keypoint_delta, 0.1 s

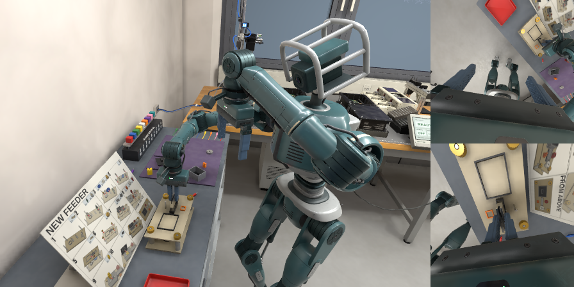R -124 700 825, 0 100 -1, -99 0 14, 12. L 61 348 633, 0 100 0, -41 0 91, 110. Base. Camera 824, 3 48 88, 100 -5 0

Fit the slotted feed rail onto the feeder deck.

R500501500489500502512500498 L500500500 B500500500
